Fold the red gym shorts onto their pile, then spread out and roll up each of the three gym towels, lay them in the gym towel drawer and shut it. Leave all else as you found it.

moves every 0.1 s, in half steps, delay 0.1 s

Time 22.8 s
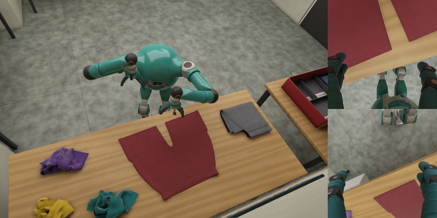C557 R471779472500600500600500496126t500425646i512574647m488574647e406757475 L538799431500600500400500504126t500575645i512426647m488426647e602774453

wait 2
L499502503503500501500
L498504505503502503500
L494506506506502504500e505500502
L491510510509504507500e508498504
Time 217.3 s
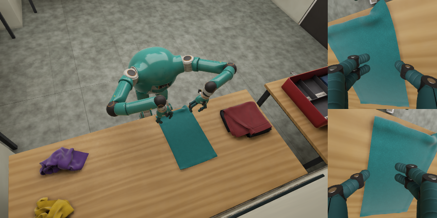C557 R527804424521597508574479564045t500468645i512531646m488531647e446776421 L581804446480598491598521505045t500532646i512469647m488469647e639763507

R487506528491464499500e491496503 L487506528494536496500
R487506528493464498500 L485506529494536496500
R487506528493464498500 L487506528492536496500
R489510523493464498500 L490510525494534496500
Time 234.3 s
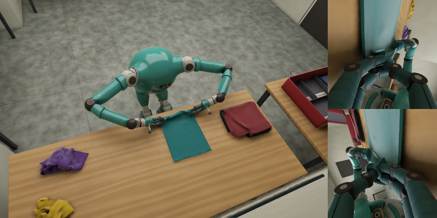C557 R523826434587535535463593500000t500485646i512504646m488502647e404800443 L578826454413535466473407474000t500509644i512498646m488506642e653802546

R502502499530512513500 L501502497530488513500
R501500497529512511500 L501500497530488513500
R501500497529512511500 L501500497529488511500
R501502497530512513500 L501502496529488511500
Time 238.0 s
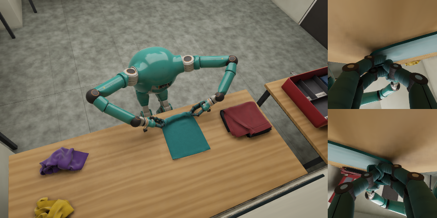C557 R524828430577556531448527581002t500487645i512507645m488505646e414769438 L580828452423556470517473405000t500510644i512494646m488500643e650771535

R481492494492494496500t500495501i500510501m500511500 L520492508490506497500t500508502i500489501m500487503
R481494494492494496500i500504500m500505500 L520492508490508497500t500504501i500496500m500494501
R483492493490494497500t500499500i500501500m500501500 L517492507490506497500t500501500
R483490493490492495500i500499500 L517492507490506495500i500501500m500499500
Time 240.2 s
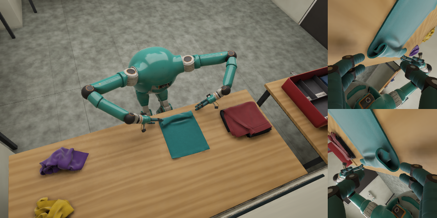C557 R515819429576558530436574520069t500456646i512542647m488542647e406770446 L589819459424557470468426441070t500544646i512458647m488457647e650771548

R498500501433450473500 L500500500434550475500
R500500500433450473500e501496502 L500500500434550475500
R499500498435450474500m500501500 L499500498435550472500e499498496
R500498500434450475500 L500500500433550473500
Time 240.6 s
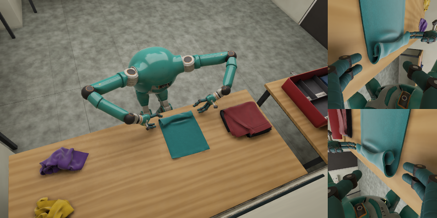C557 R514820428576558530455580460075t500453646i512546647m488545647e405770446 L589818459424557470441420498076t500547646i512454647m488454647e650772548

R500500500435450472500 L499498498433550473500
R500502500435450472500 L500502500435550472500
R500502500434450475500 L500500500435550472500
R500500500434450475500 L500500500434550475500
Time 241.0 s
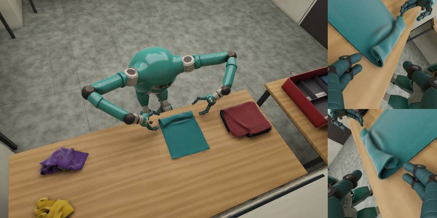C557 R514820428576557530494553415076t500453646i512546647m488546647e406771446 L588818459424558470437447557076t500547646i512454647m488454647e650771548

R500500500435450472500 L500500500434550475500
R500500500435450472500 L500500500435548472500
R500500500433450473500 L500500500435550472500
R500500500434450475500 L500500500435550472500
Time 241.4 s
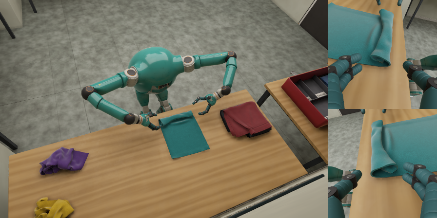C557 R515820428576557530534504406076t500453646i512546647m488546647e405772446 L588818459424558469460496592076t500547646i512454647m488454647e650772548

R500500500435450474500 L500500500434550475500
R500500500435450472500 L500500500434550475500
R500500500435450472500e500496500 L500500500433550473500e497496499
R500500500433450473500 L500500500433550473500
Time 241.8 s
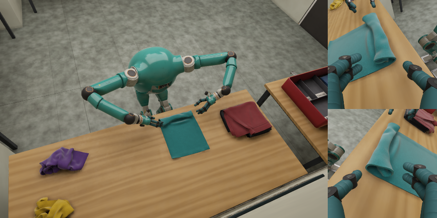C557 R515820428576557530561453436076t500453646i512546647m488546647e405773445 L589819459424557470499546589076t500547646i512454647m488454647e650773548

R502498499433450473500 L500498500433550473500
R500500500435450474500 L500500500435548472500
R500500500433450473500 L500500500435550472500
R500500500433450473500 L500500500435550472500
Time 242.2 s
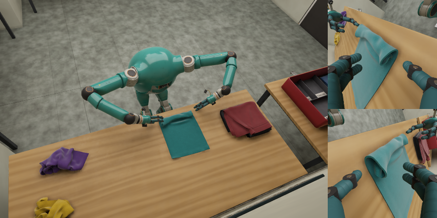C557 R515819428576557530562422492076t500453646i512546647m488546647e405773445 L589819459424557469539578549076t500547646i512454647m488454647e650772548

R500500500433450473500 L500500500433550473500
R500500500435450474500 L500500500433550473500
R500500500435450474500 L500502500435550474500
R500500500435450472500 L500502500435550474500
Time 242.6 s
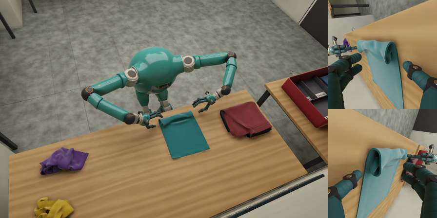C557 R515819428576557530538423551076t500453646i512546647m488546647e405774445 L589819459424557469563577489076t500547646i512454647m488454647e650773548

R500500500435450472500e499494503 L500500500433550473500
R500500500433450473500 L500500500433550473500e498494501
R503502501435454474500 L498502501437546474500
R510514505450462480500 L490510495450538480500
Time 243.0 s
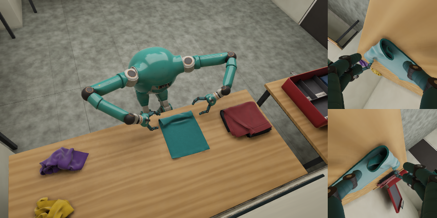C557 R515819428576557531497456590076t500453646i512546647m488546647e405773445 L589819459424557470560545433076t500547646i512454647m488454647e650773548

R520524508463472486500 L480524490465528485500
R524530508471478489500 L474530488471522489500
R527528509475482490500 L475530490473518491500
R525524510483488493500 L476524492483512493500
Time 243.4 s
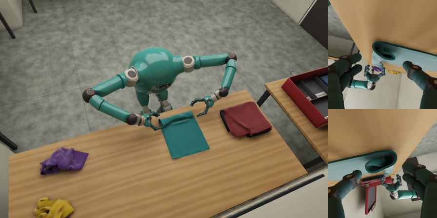C557 R519824430576557531472487595076t500453646i512546647m488546647e407776443 L585823457424557470545514412076t500547646i512454647m488454647e651774544

R523520511490494497500 L476520492492506496500
R523518511 L478518491495504498500
R522516509497498499500 L478516491
R515510505 L485510495
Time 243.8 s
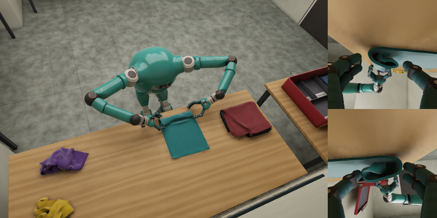C557 R524828432576558530466496594076t500453646i512546647m488546647e410778439 L580828455423557470539504408076t500547646i512454647m488454647e651776540

hold
hold
hold
hold
hold
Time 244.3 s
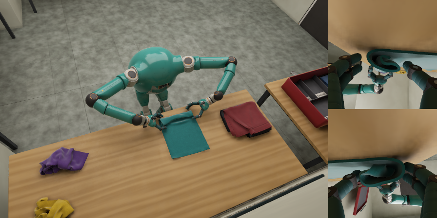C557 R526830433576557530465497594076t500453646i512546647m488546647e412779438 L578829454424557470539503408076t500547646i512454647m488454647e651777538

R497498499492494496500 L501498502490506495500
R495498498485488493500 L503498501482512492500
R493496498480486492500 L503496501480516492500e501508504
R495496498482486492500e492516503 L503496501482514492500
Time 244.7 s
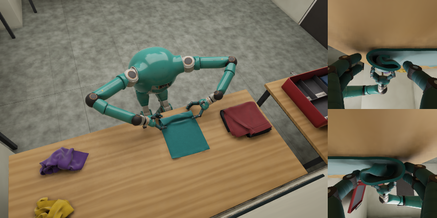C557 R525829433576557531459505591076t500453646i512546647m488546647e411779438 L578829455424557469533494406076t500547646i512454647m488454647e651777539

R497496499488490496500 L503498501490508495500e501508502
L500498500495504498500
R501500502500500500500
hold
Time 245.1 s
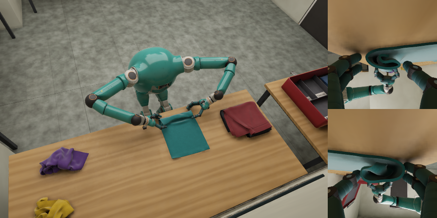C557 R524829432576558531455513588076t500453646i512546647m488546647e410782438 L579828455424558470527486405076t500547646i512454647m488454647e651778539

Rt500504500i500496500m500496500 Lt500496500i500504500m500503500
Rt500505500i500495500 Lt500495500i500505500m500504500
Rm500495500
Rt500504500i500495500m500495500 Lt500496500i500505500m500504500
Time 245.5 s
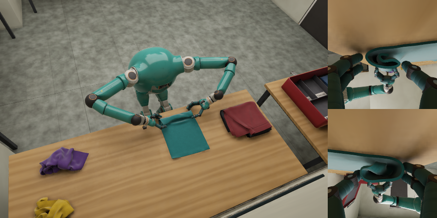C557 R524829433576557531455513588069t500456646i512542647m488543647e410782438 L579828455424558470527486405070t500544646i512458647m488457647e651778540

Rt500504500i500495500m500495500 Lt500496500i500505500m500505500
Rt500505500i500495500m500495500 Lt500495500i500505500
Rt500505500i500495500m500495500 Lt500495500i500505500m500505500
Rt500505500i500495500m500495500 Lt500495500i500505500m500505500
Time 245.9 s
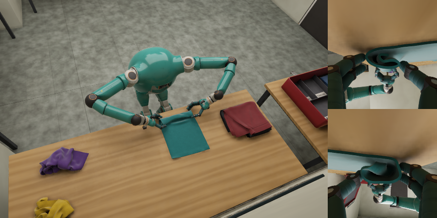C557 R524829433576557531455513588059t500461646i512537647m488538647e410782438 L579828455424558470528486405060t500539646i512463647m488461647e651778540

Rt500505500i500495500m500495500 Lt500495500i500505500m500505500
Rt500505500i500495500m500495500 Lt500495500i500505500m500505500
Rt500505500i500495500m500495500 Lt500494500i500505500m500505500
Rt500505500i500495500m500495500 Lt500494500i500505500m500506500
